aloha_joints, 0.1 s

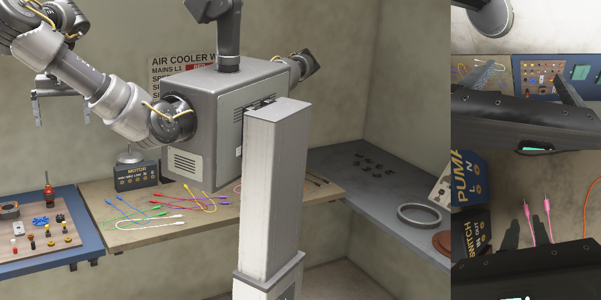R joints 82 79 -125 92 -52 -14 22, 322 -653 79, -3 -21 -98, -99 15 0, 25. L joints 154 45 -121 134 -73 42 133, 359 302 506, 0 0 -100, 64 77 0, 110. Torso joints 864. Base. Camera -736 1063 969, 55 -74 -39, -80 -60 2
[2.683, 0.782, -2.112, 2.334, -1.278, 0.741, 2.322, 1.00, 1.436, 1.384, -2.181, 1.612, -0.904, -0.250, 0.377, 0.23, 0.864, 0.000, 0.000, 0.000]

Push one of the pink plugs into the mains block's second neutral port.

[2.681, 0.780, -2.112, 2.332, -1.278, 0.741, 2.322, 1.00, 1.363, 1.345, -2.196, 1.544, -0.813, -0.224, 0.353, 0.23, 0.864, 0.000, 0.000, 0.000]
